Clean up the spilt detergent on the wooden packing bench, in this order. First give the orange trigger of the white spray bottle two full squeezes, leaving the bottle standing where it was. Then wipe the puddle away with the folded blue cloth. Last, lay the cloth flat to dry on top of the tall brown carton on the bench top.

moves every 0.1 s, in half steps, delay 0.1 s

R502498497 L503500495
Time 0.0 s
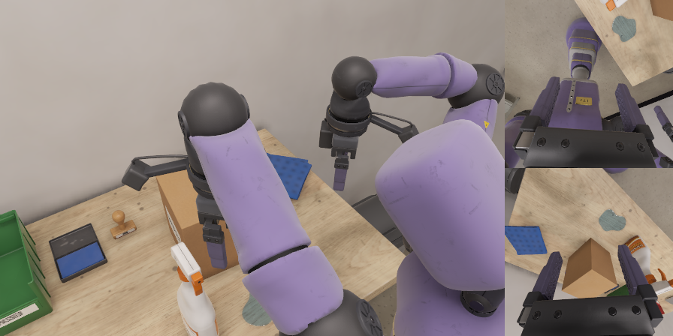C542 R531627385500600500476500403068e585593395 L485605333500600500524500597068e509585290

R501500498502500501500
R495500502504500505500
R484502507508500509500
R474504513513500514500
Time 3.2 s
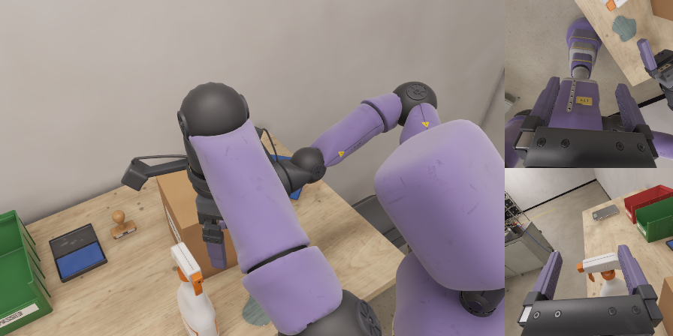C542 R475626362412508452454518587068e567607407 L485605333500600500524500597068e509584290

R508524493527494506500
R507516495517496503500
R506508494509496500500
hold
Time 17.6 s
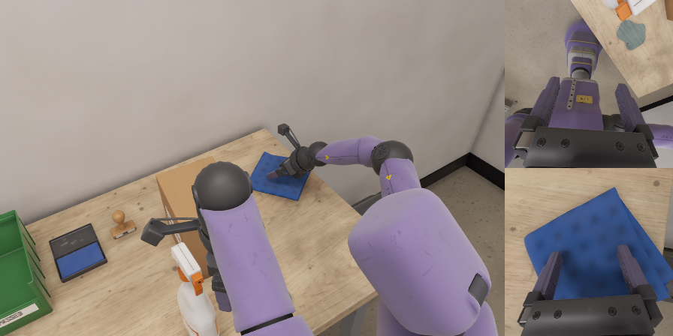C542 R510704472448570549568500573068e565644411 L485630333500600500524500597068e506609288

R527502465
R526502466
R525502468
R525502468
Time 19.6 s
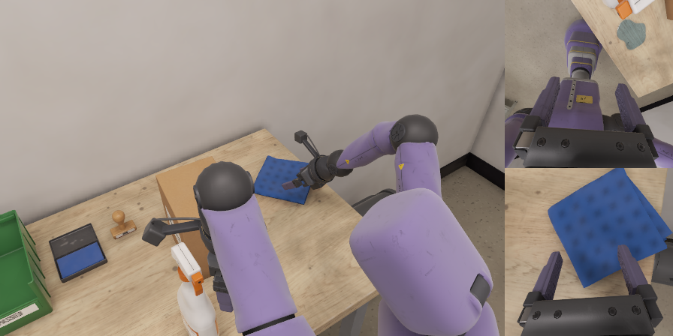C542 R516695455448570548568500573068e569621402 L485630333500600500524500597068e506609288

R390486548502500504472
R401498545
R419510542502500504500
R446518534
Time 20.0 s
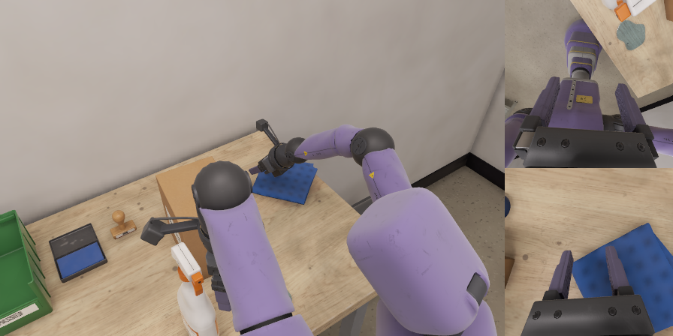C542 R492695467447570549568500574040e553632406 L485630333500600500524500597068e506609288

R472522525
R491512511502502501500
hold
hold
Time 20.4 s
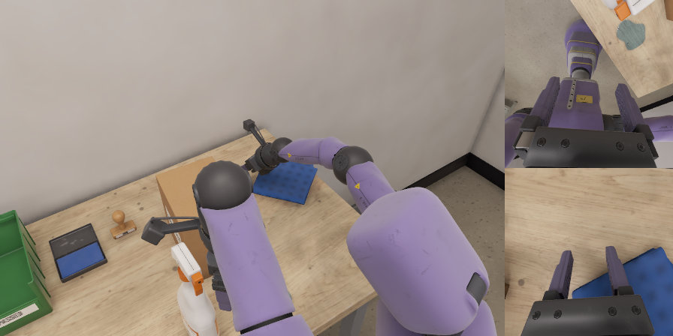C542 R486699472447569549568500573040e545644408 L485630333500600500524500597068e506609287

hold
R503498495
R503506495
R504520493500498500500
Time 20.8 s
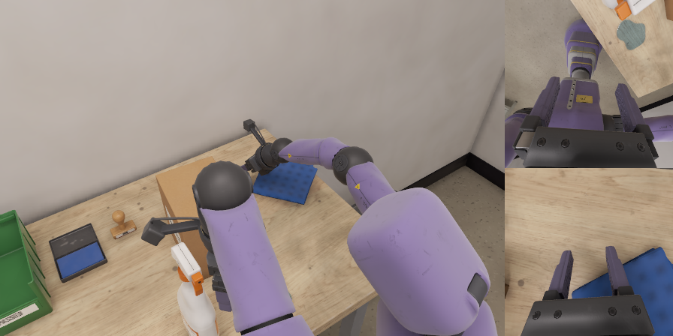C542 R486699472447569550568500573040e545645408 L485630333500600500524500597068e506609288

R505526491
R505520491500498500500
R502518488499496502500e487516499
R503514490500496500500e481510496
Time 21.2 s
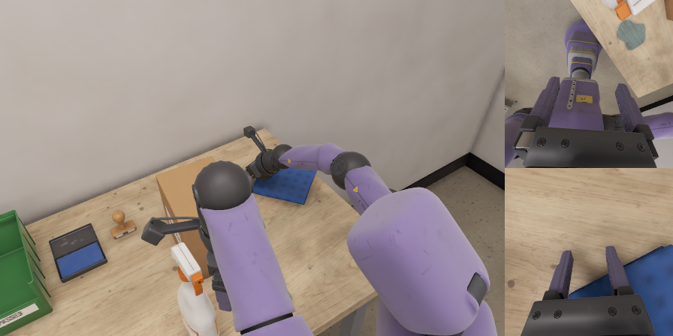C542 R486705472446569548567501574040e545648408 L485630333500600500524500597068e506609288

R510508490502488501500e499508502
R520502486502478501500
R526496478500472500500
R529494473500468500500
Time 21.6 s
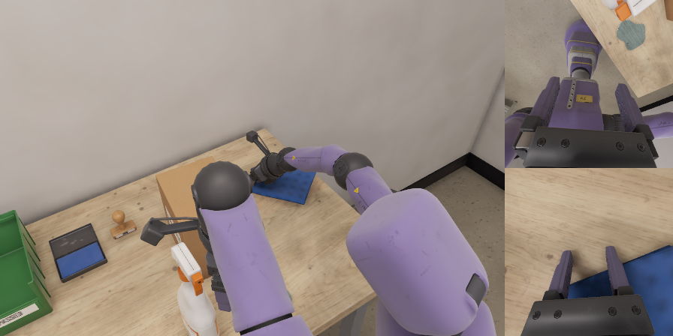C542 R488707470440569542558500582040e546650409 L485630333500600500524500597068e506609288

R527494469500464500500
R527496469500462500500
R529496468500464500500
R535498467498466499500
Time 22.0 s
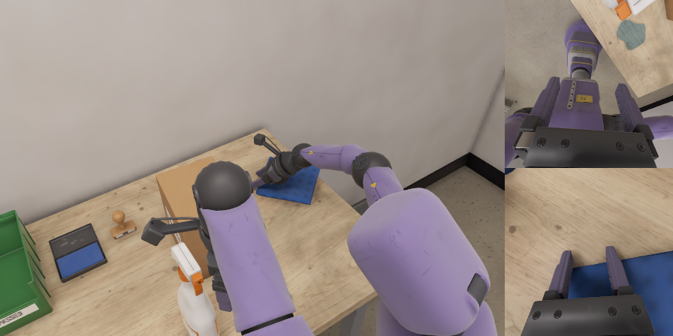C542 R493707465431568524533500594040e556651411 L485630333500600500524500597068e506609288

R536498465498466499500e519504504
R537498468498470499500e514500503
R539498472499474497500e518502501
R540498474501476498500e522506501
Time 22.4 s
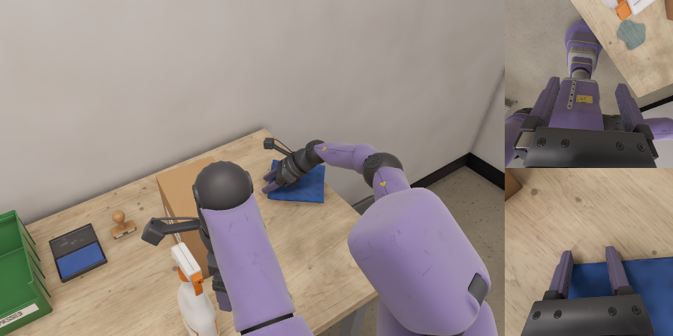C542 R500707459428569507510500600039e562652412 L485630333500600500524500597068e506609288

R540498474500478500500e525508500
R540498474499480497500e523510499
R536500477499482497500
R529500482501486498500
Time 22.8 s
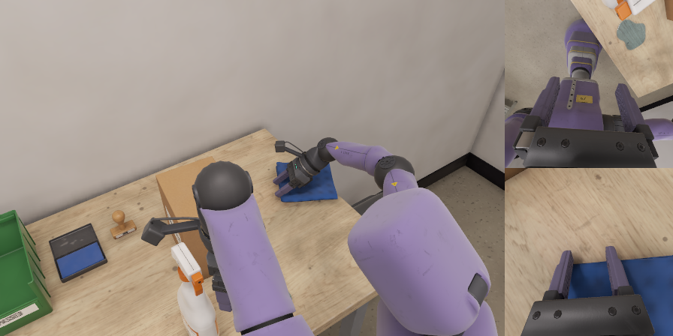C542 R507707456428569496495500600040e569655411 L485630333500600500524500597068e506609288

R517500487
R509496489498498499511
R503478490
R499458493501500498522
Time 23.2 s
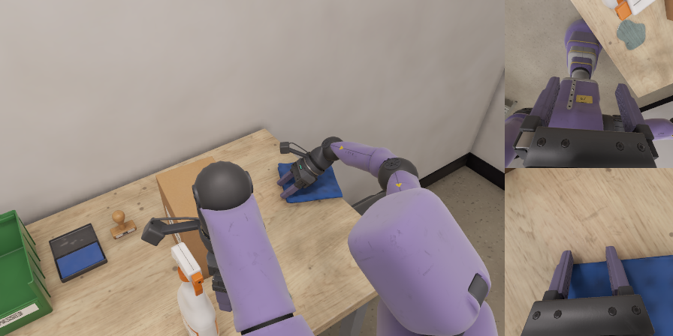C542 R510707454428569491488500599040e571656411 L485630333500600500524500597068e506609288

R498448492
R496448491500502500506
R496456491
R498468492
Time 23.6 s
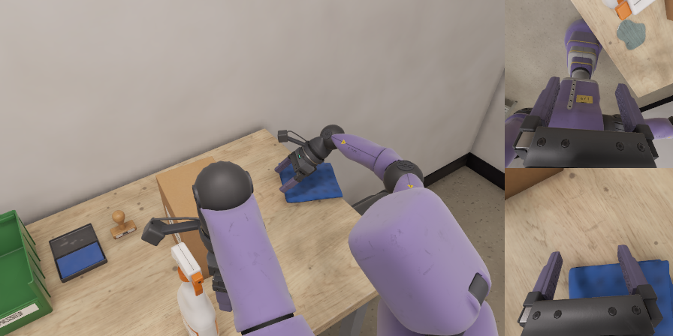C542 R509697454429570492489500599068e574658410 L485630333500600500524500597068e506609288

R501482494
hold
hold
hold
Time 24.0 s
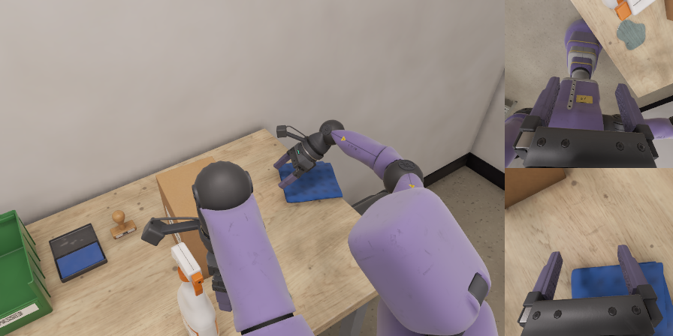C542 R508693454429569492489500599068e574658410 L485630333500600500524500597068e506609288

hold
R504496489
hold
R503496490
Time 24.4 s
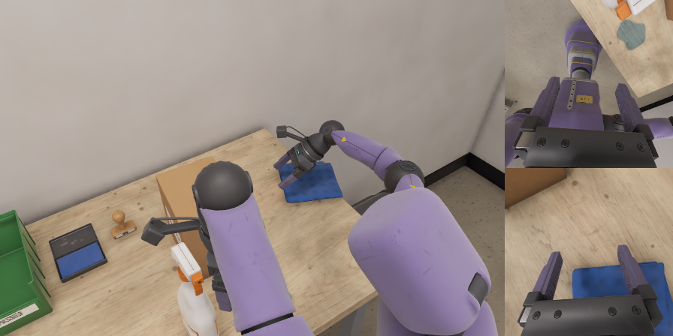C542 R508693453429569492489500599068e574658410 L485630333500600500524500597068e506609288

hold
R504496493
hold
R510488494496504502500
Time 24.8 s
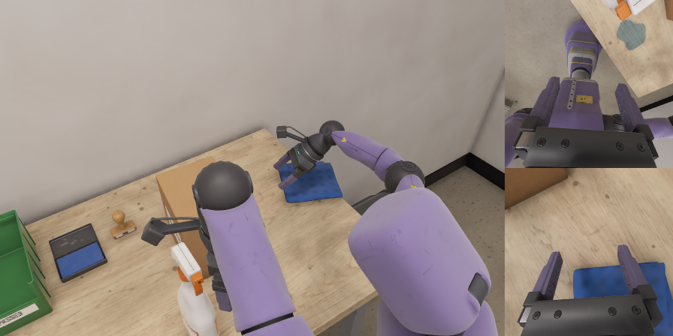C542 R508693453429569492489500599068e575658410 L485630333500600500524500597068e506609288

R522474498488514505500
R532458504480526507500
R543442508472538509500
R551438511465544513500
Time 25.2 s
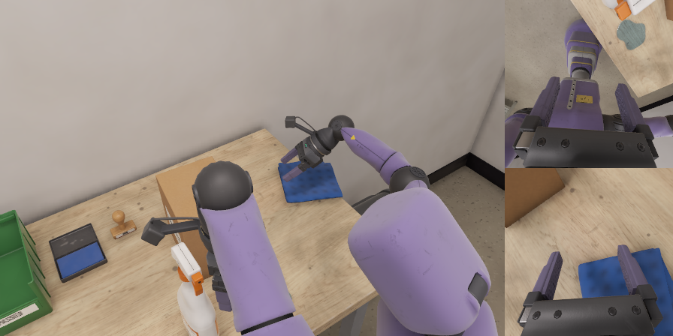C542 R513686455425565495504512599068e578661409 L485630333500600500524500597068e506609288

R553444512464544514500
R552452513463544516500
R552464513462542515500
R553478512461540517500
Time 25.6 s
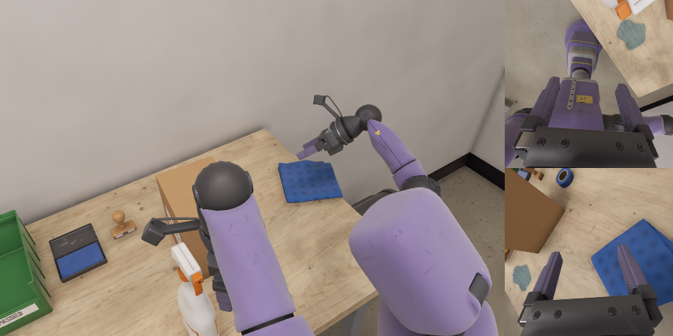C542 R525675458418556505533540585068e584666406 L485630333500600500524500597068e506609288

R553490512461540520500
R555502513460540521500
R553514512459538523500
R550526512459534523500
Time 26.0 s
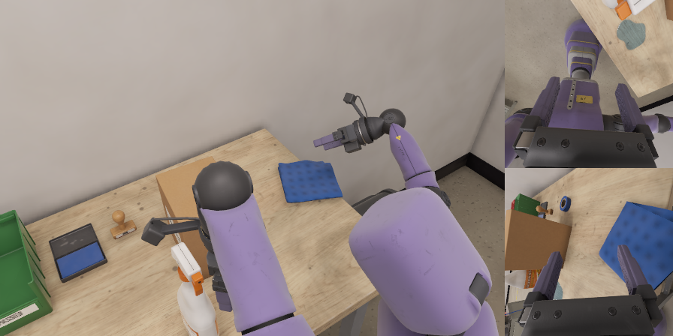C542 R537674462413546516546569556068e588671403 L485630333500600500524500597068e506609288

R552538513458532525500
R552550513458532525500
R547562510461530524500
R536568509469524519500
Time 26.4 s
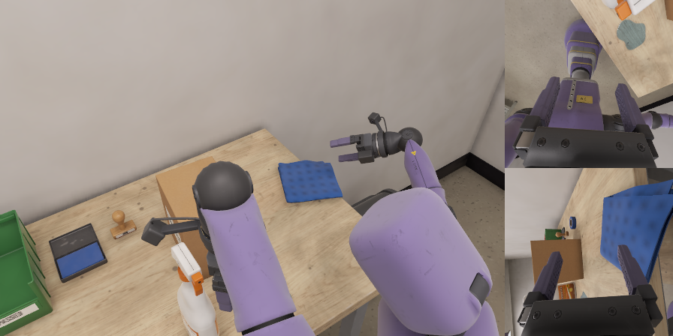C542 R548684465410535525540590519068e592678399 L485630333500600500524500597068e506609288

R523570504482514511500
R512564500494506503500
R504552498
R503534495500500500500
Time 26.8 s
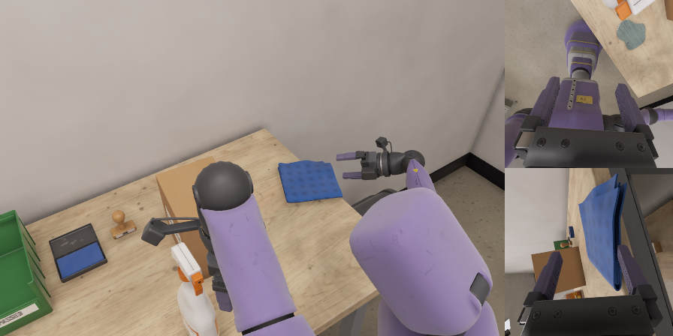C542 R553699467410531529534594504068e590683396 L485630333500600500524500597068e506609288

R501512494
R500500496
hold
hold
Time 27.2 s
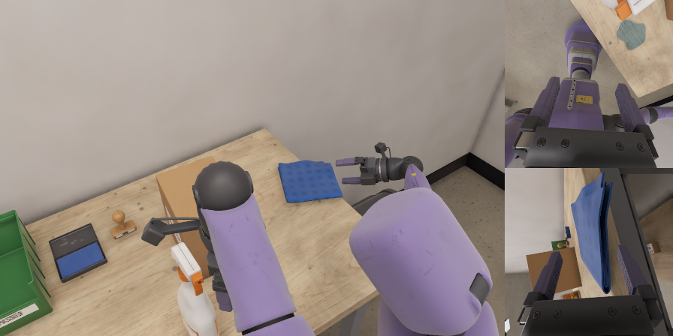C542 R553703466410531529534594504068e589684396 L485630333500600500524500597068e506609288

hold
hold
R500498500
hold
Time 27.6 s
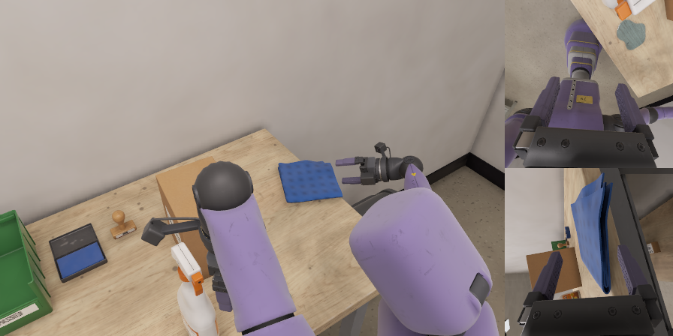C542 R553703466410531529534594504068e589684397 L485630333500600500524500597068e506609288

hold
hold
R487504499
R475510504500502500500
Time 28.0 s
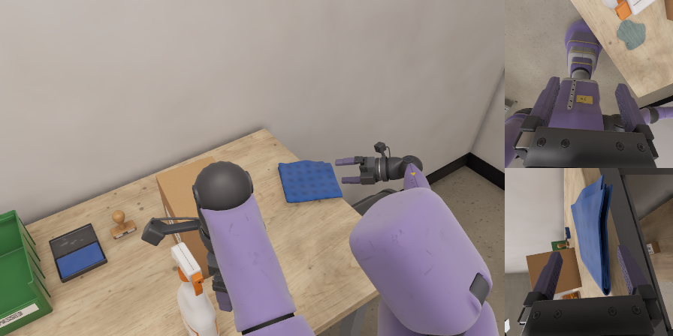C542 R552703467410531529534594504068e589683397 L485630333500600500524500597068e506609288

R472510505
R472504505
R475496504
R483492502
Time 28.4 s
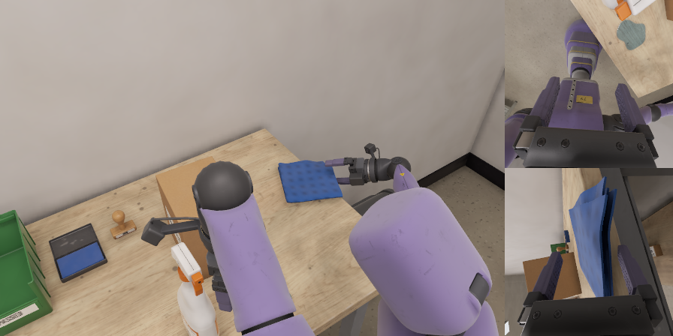C542 R545705469410531530534594504068e585684399 L485630333500600500524500597068e506609288

R491492500
hold
hold
R503498495500500500460
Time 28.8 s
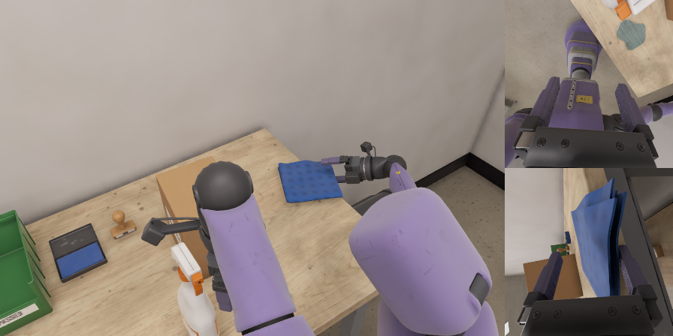C542 R543704470410531530534594504068e584683400 L485630333500600500524500597068e506609288

R501498494500500500460
R500496496500500500460
R502496497500500500460
R502498497502500501461
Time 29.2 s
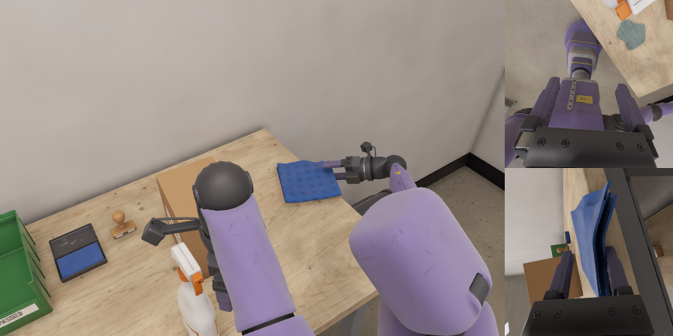C542 R543704470410531530534594504039e584684399 L485630333500600500524500597068e506609288

R500498496
R500496496500500500500
hold
hold
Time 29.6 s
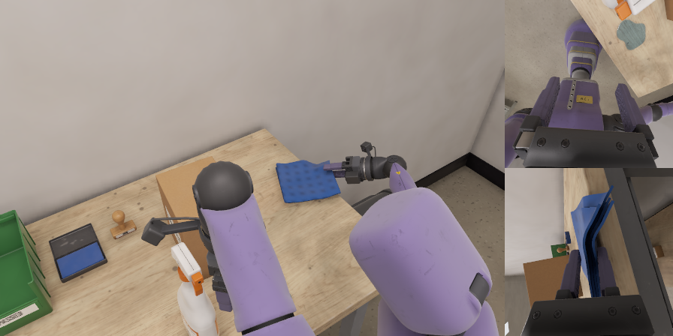C542 R543704470410531530534594504020e584683400 L485630333500600500524500597068e506609288

hold
R495468493
R488436493e509500496
R483420490
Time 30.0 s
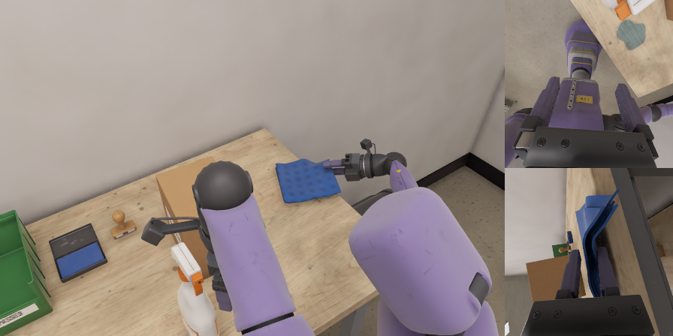C542 R542700470410532530534594504020e585683399 L485630333500600500524500597068e506609288

R478410485500498500500
R478412462504490498500
R476424433505482496500
R473448405507474492500
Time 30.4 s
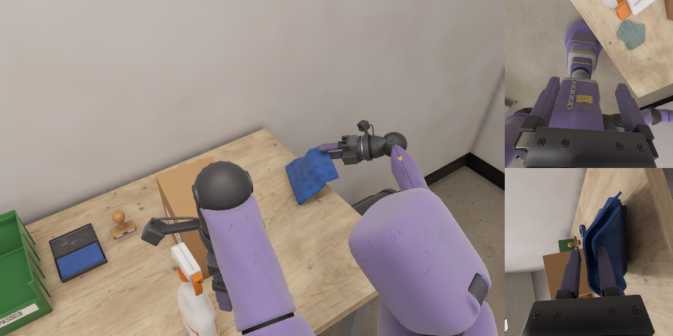C542 R537681464410533527536593507020e589681398 L485630333500600500524500597068e506610288

R471472385509468489500
R469484377509464489500
R467488376510462487500
R471488373510462487500
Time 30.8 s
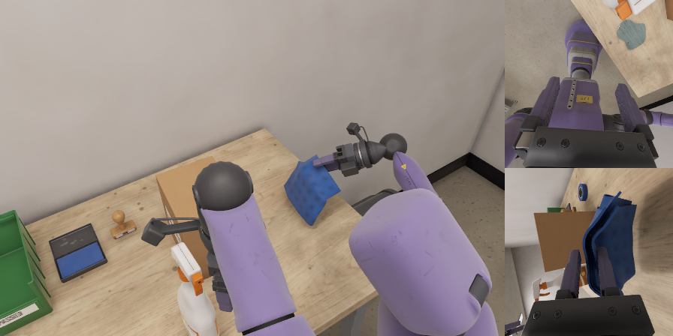C542 R531676443409539511541589520020e595684393 L485630333500600500524500597068e506610288

R473488372510462487500
R474490375508462486500
R472490379507464488500
R465492386506468490500
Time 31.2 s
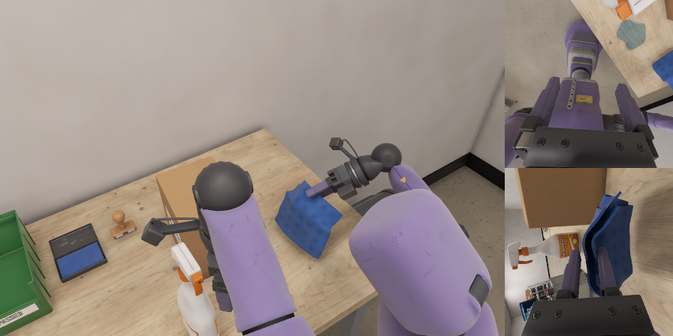C542 R524673416414550490543582538020e597685390 L485630333500600500524500597068e506610288

R460492397506472490500
R456494406507476492500
R455496413506478494500
R451498420503480495500
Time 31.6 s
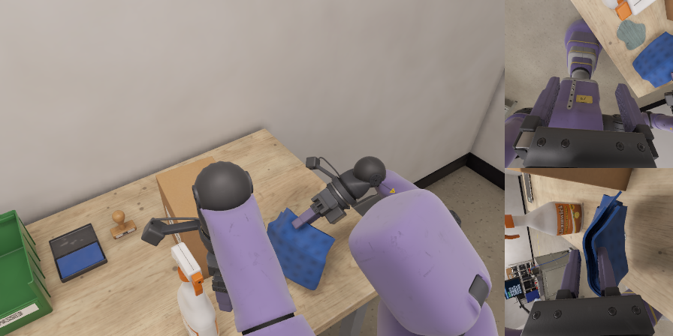C542 R513672391423558475540575552020e594680396 L485630333500600500524500597068e506610288

R446500428503484495500
R444500432503486495500
R446502433502486497500
R455514442503488499500
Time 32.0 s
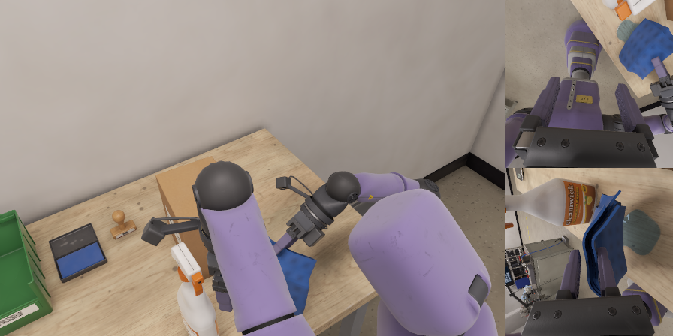C542 R500673375429563467537572559020e584668406 L485630333500600500524500597068e506610288

R467526461503492499500
R493532496501496498500
R515536527
R524540539
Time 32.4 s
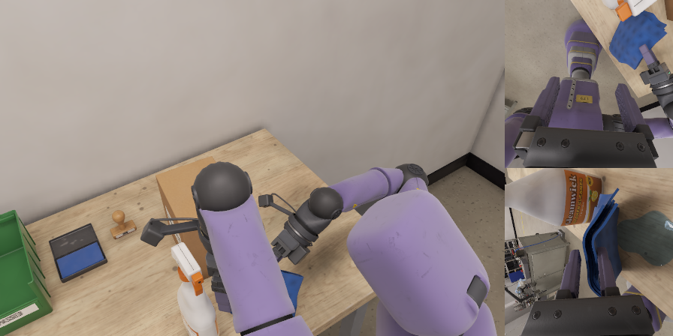C542 R495679370432564464535571561020e577659410 L485630333500600500524500597068e506609288

R524544539e540534481
R519546531
R514548524
R512550520
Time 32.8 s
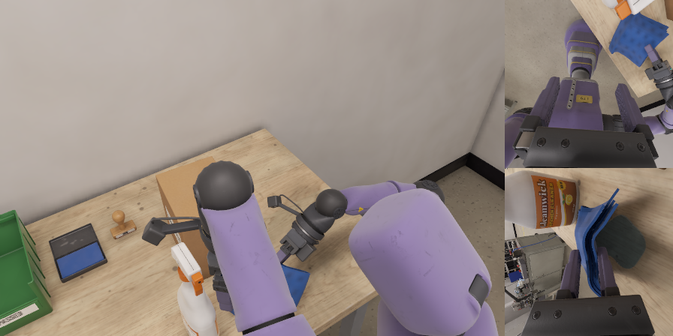C542 R500690379432564464535571561020e586668405 L485630333500600500524500597068e506609288

R512546519
R514534520
R515522522
R514514524
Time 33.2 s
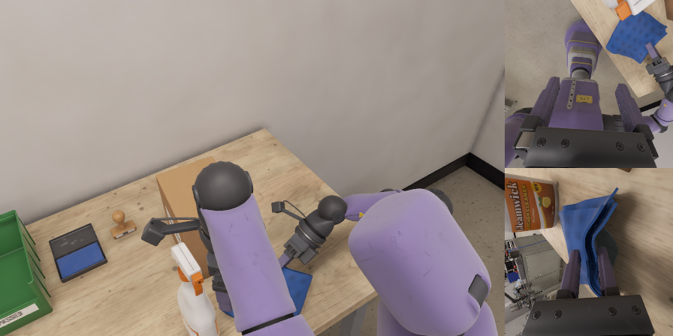C542 R502699384432564464535571561020e590672402 L485630333500600500524500597068e506609288

R514508524
R517506523
R516504521
R509500512
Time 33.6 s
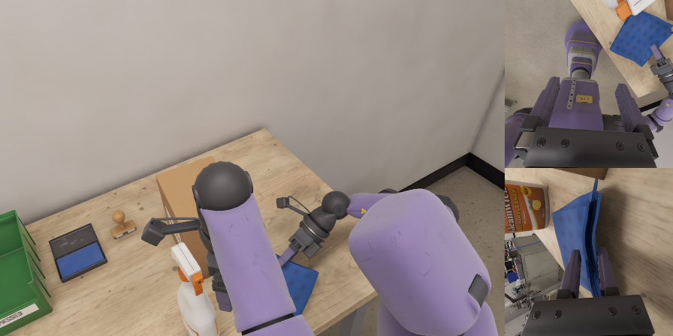C542 R505701389432564464535571561019e593675399 L485630333500600500524500597068e506609288

hold
hold
hold
hold
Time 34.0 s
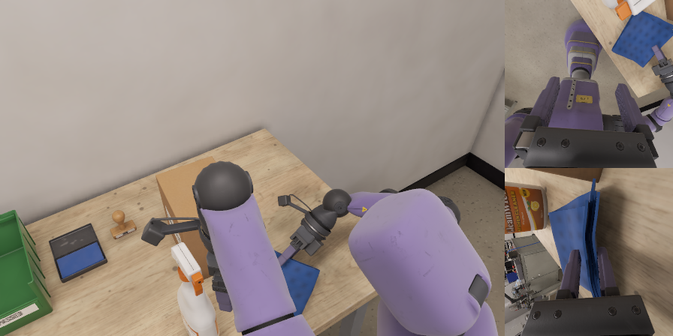C542 R506701391432564464535571561020e594675399 L485630333500600500524500597068e506609288

hold
hold
R501500498
hold
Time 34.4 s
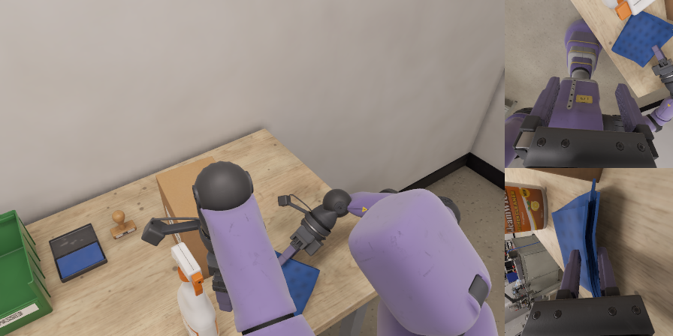C542 R506701391432564464535571561020e594675399 L485630333500600500524500597068e506609288

R507500504
R511502513
R512502519
R514500520
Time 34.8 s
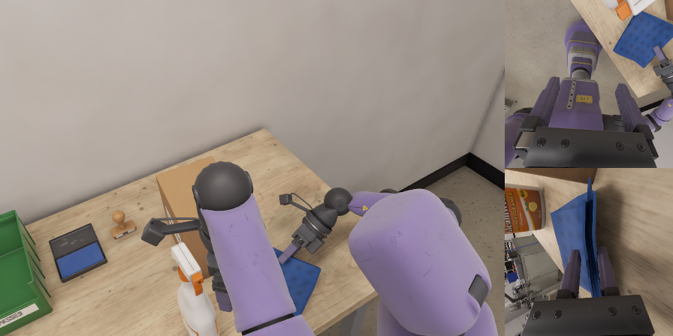C542 R507702393432564464535571561020e594676398 L485630333500600500524500597068e506609288

R514500520
R514502520
R513502521
R513500521
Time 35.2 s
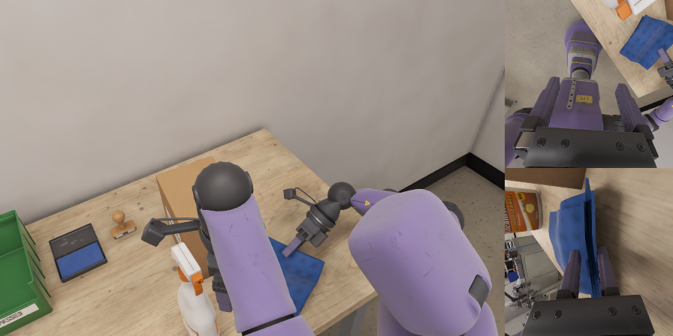C542 R510703398432564464535571561020e595677397 L485630333500600500524500597068e506609288

R512498519
R513500517
R510500510
R503500502
